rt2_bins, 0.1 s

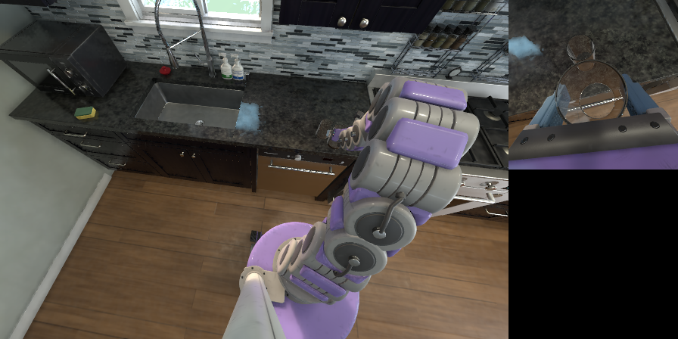R 602 -159 188, 67 -8 -74, -8 -100 3, 82. Base. Camera 36 148 848, 44 7 -89, 15 -99 0

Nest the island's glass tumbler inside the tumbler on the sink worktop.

0 144 130 127 123 129 127 60 128 128 128
